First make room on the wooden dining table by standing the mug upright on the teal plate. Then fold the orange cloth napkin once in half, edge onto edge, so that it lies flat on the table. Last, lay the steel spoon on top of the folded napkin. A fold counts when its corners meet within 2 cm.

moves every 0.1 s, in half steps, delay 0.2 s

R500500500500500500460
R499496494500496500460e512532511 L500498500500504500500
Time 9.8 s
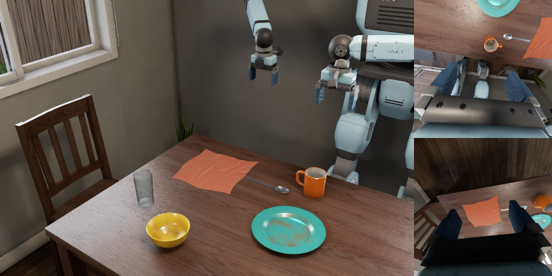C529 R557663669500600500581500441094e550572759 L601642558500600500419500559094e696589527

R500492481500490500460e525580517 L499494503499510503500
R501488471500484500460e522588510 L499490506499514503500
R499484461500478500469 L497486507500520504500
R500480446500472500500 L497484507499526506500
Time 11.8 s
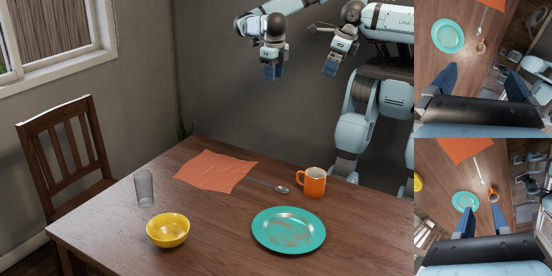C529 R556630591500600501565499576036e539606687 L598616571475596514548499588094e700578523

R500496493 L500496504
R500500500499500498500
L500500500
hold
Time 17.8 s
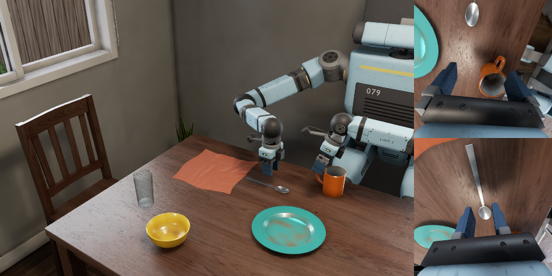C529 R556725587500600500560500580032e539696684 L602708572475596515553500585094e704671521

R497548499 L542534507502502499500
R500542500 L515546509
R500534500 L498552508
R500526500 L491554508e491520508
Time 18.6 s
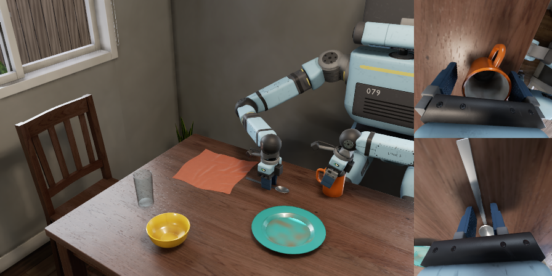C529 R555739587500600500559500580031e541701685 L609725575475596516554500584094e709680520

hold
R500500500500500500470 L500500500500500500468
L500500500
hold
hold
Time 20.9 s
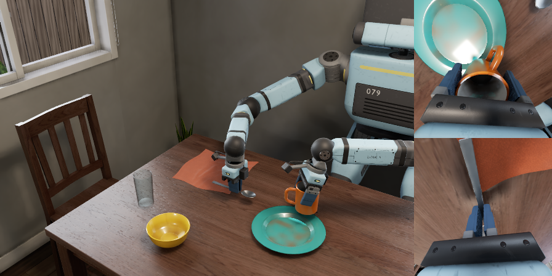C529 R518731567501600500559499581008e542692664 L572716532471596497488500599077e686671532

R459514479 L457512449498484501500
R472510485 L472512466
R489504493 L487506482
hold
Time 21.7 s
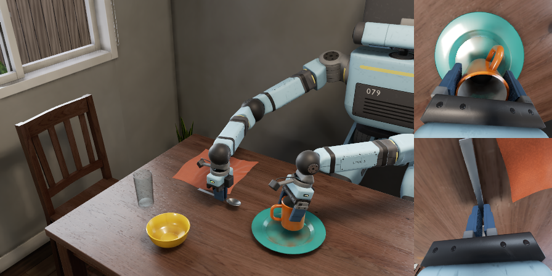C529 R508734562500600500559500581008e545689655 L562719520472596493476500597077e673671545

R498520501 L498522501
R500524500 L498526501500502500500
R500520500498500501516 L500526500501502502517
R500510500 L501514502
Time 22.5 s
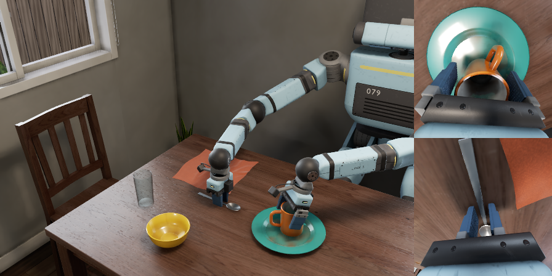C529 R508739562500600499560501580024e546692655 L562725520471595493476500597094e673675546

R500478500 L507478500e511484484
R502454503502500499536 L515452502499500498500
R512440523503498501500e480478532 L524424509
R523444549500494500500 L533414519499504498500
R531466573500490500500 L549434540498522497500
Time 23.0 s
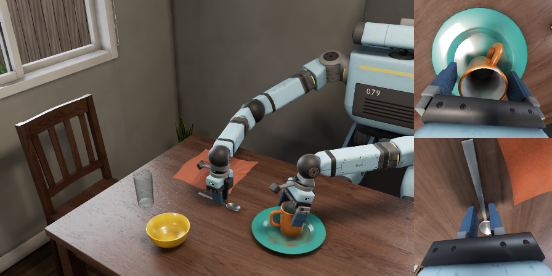C529 R508732563500600500559500581024e543688658 L564718521471596493476500597094e677669540

R537490590502490499500 L565466563497542492500e559486447
R540502595501490497500 L573490577495552489500e559496454
R541504597501488497500 L573500584495554489500e552500463
R542506594502488499500 L573508587495554489500e543502471
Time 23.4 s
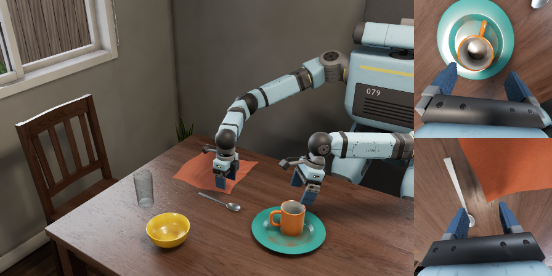C529 R516726579499600500554500584060e537690680 L576706531474596496497503600094e690666529

R538510587502490499500 L573512587495556489460e537504477
R530522571501492497500 L571516588494556487460e526502484
R523532552 L567518590494556487460
R515538535502498499500 L566522588497556488464
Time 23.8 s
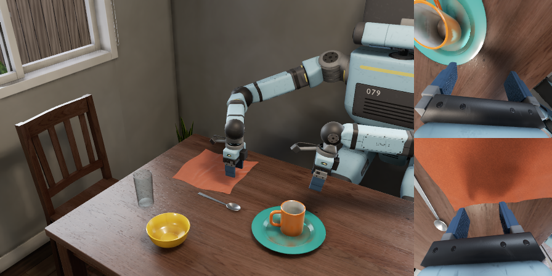C529 R524728599499600500547500588060e536691700 L592707550481598501539507592081e698666523

R509534523 L565526589497556488500
R505522511 L565528589495554489500e498502501
L562528589495554489500
R501500502 L560528585495554489500
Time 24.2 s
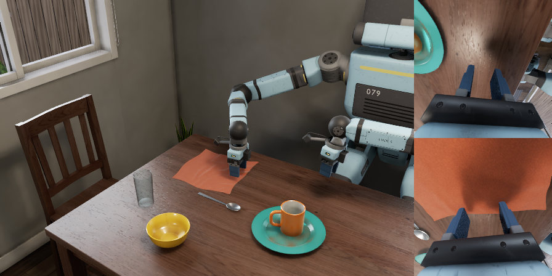C529 R527735606500600501545499589060e536692705 L607712569490599502573506568034e700667522

L557528580495550489500
R500500500 L544520564496538490500
L530514545499526494500
L515508521501514497500
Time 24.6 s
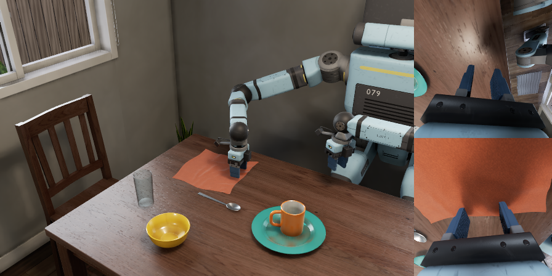C529 R527735606500600501545499589060e536692706 L620718587498600500594501535034e698669524

hold
hold
L498500501500500500500
hold
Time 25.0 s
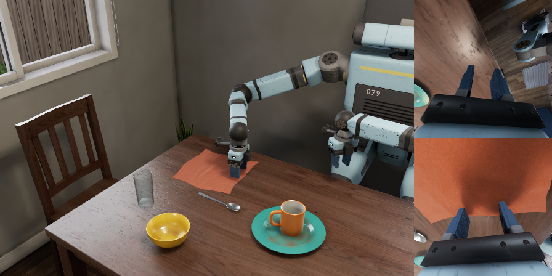C529 R527735606500600501545499589060e536692706 L623719591500600500596500527034e697669524

hold
R500506500
R500520500
R500524500
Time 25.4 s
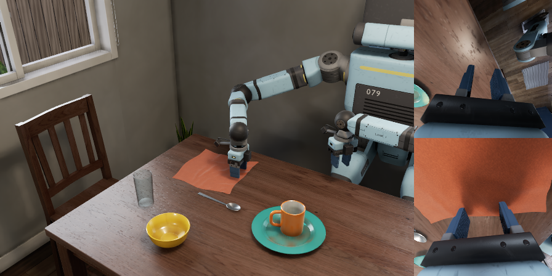C529 R527736606500600501545499589060e536692706 L623719591500600500596500527034e697669524

R500514500
hold
R500500500
R507502496 L500500500
R521502489
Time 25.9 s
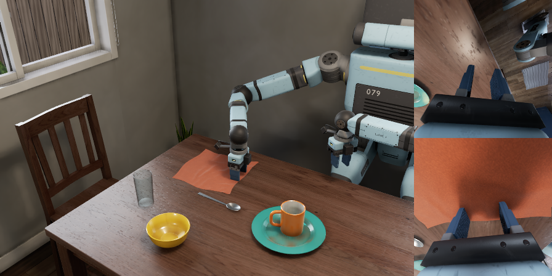C529 R527739606500600501545500589060e537693706 L623719591500600500596500527034e697669524

R538504481
R548504475
R554504474
R556506472
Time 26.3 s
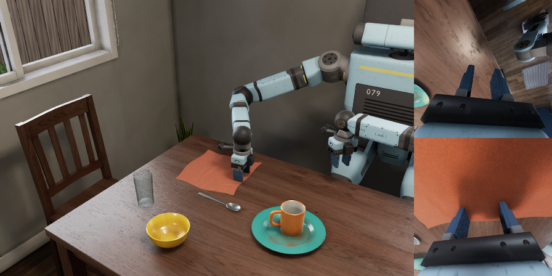C529 R533739603500600500546500589060e537695702 L623719591500600500596500527034e697669524

R556506472
R556506472
R556506472
R556506472
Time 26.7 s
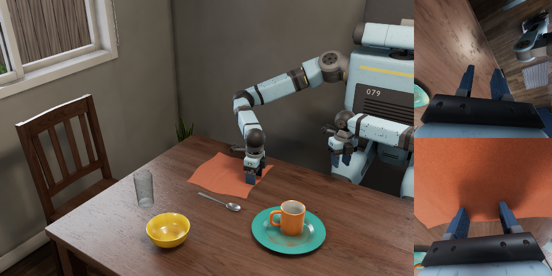C529 R545739597500600500546500589060e538699696 L623719591500600500596500527034e697669524

R556506472
R558506471
R556506472
R554506474
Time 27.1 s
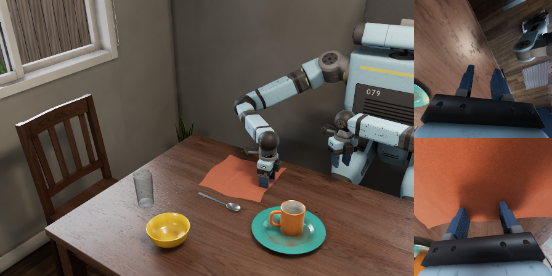C529 R557739591500600500545500589060e540702688 L623719591500600500596500527034e697669524

R546506476
R536506482
R524506490
R511506495
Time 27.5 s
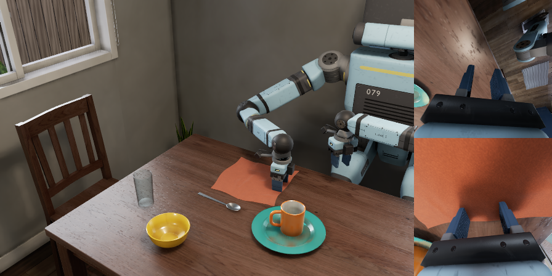C529 R568739585500600500546500589060e543705681 L623719591500600500596500527034e697669524

hold
hold
R499486503 L490502504
R497466507500498500490 L480504510500498500500
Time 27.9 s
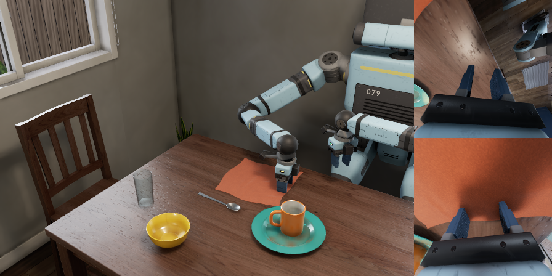C529 R570739584500600500546500589060e543705680 L623719591500600500596500527034e697669524

R482456528500488500475 L472506515500496500500
R467458553500478500500 L466508521500496500500
R457470571500470500500 L456510525500496500500e460502530
R452482579500466500500 L452512525500494500500e458498531
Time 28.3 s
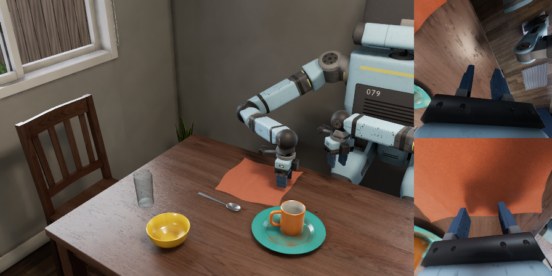C529 R567731589500600500540500592036e540700686 L618720594500600500596500529034e691670528

R450488583500466500500 L451514528500494500500e457502534
R450492583500466500500 L450516529500494500500e456514539
R450496583502466499500 L449516527498494501500e457514541
R451502584502466499500 L450520526498494501500e462510538
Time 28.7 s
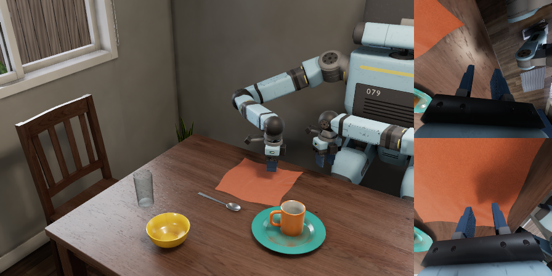C529 R557727606500600500515500599035e536692707 L607723600501600500595499533034e682671536

R450504583500466500500 L454522524501494502500
R452508582500468500500 L460522523501494502500
R455514575500470500500 L468524517
R460522565500474500500 L477526512
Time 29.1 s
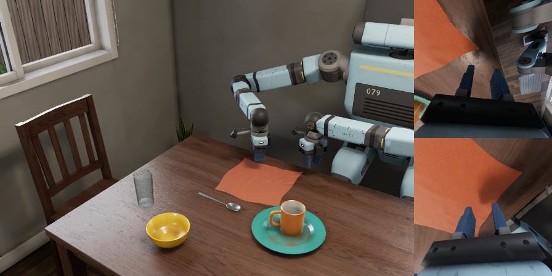C529 R546728625500600500489500599035e538682727 L596728605501600500593499537034e674674544

R472526546500486500500 L484522508
R484526527 L490516506
R493516511 L495510503
R498506504
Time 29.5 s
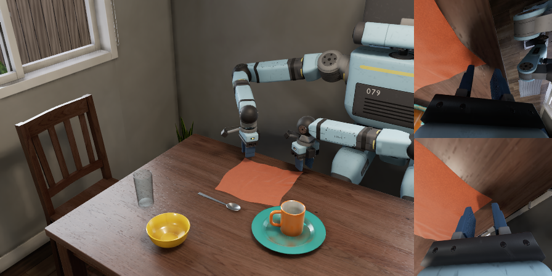C529 R538733637500600500474500596035e540677738 L592733608500600500593500538034e671677548

hold
hold
hold
R499504498500506500490 L501504502500500500490
R496512500502516499500 L500512507
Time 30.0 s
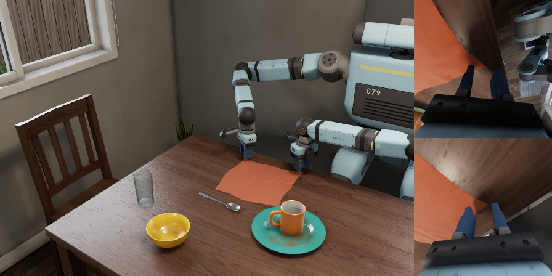C529 R538734639500600500474500597035e540677738 L591734608500600500593500538034e671677548

R494518501502516499500 L500520507
R496518500500508500500 L499520503
R498516501 L500514500
R501512502 L500510500
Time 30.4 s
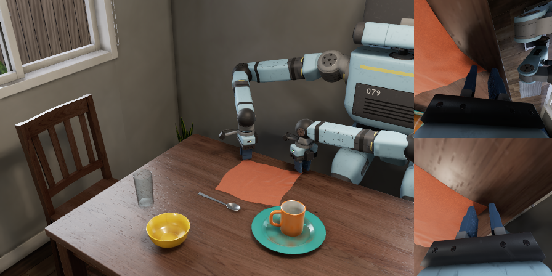C529 R537737639501600500483500598025e540678738 L591737609500600500593500538024e671679549

R500508500 L500508500
R500506500 L500506500
R503506498 L495506503
R510508494 L487508506
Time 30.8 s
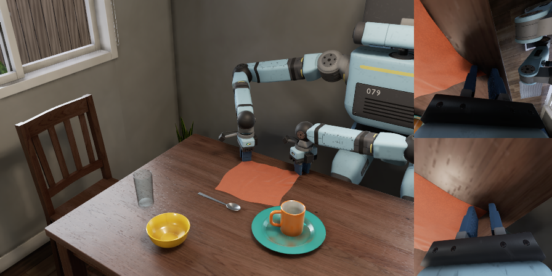C529 R537739639500600500483500599025e540678738 L591739609500600500593500538024e671680550

R513508494502500499475 L487508506500500500475
hold
R502508499 L498508501
hold
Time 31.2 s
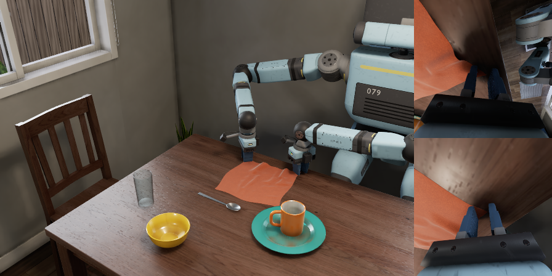C529 R539739638500600500483500599019e540679737 L589739610499600500593501538021e670680551

hold
hold
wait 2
R499496498 L500496500
R499484498 L499484498
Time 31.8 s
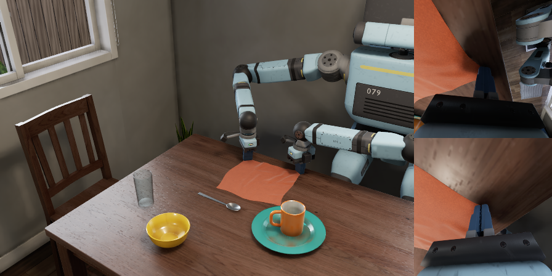C529 R539739638500600500483500599002e540679737 L589739610499600500593501538000e669680551

R497472495 L496472493
R496468493 L497468492
R497482495 L497480495
hold
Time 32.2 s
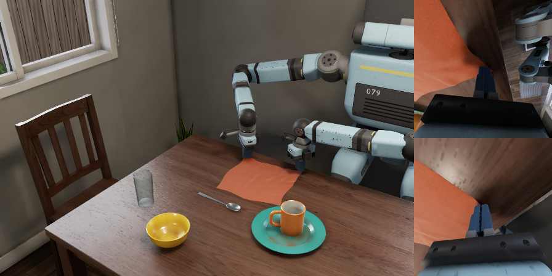C529 R538734637501600500483500599002e540679736 L589734609500600500593500538000e670678550

R499500498
hold
hold
hold
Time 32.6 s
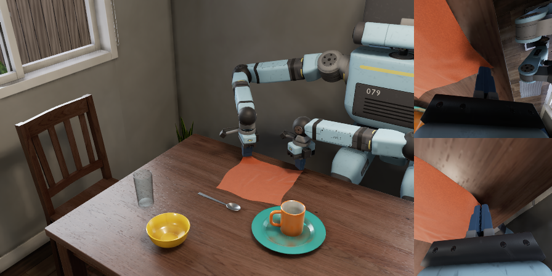C529 R538733636501600501483499599002e540679736 L589733609500600500593500538000e669678550

R507502500 L508504509500496500532
R514504500 L516508514500492500500
R515504502 L511514510
R513504502 L502518503
R507504500 L501512502
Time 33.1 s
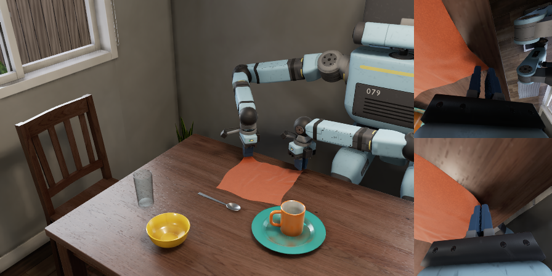C529 R540733636501600501483500599002e540679736 L591734611500600500591500541032e670679550

R503502501
L500502500
hold
hold
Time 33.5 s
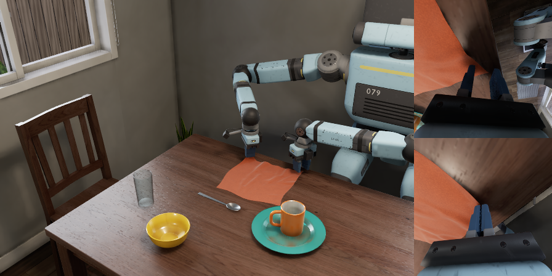C529 R541734637501600501483500599002e540679736 L591736611500600500591500541032e670680550

hold
L502504499500504500500
L502514496500508500500
L501518497500510500500
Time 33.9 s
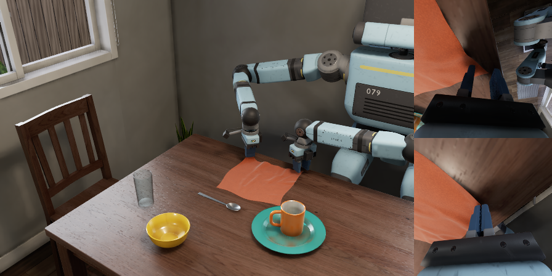C529 R541734637501600501483500599002e540679736 L591737611500600500592500540032e670680550

L500514500
L500508500
L502510499
L500508500499500498468
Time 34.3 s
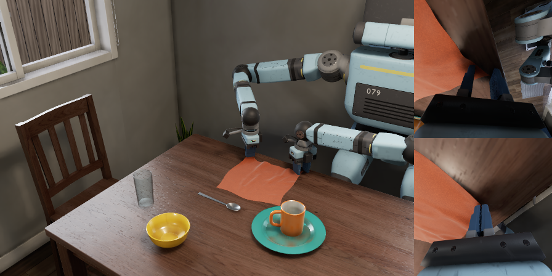C529 R541734637500600501483500599002e540679736 L591739610499600500593501536032e670681550

hold
hold
hold
L503508501502500499500
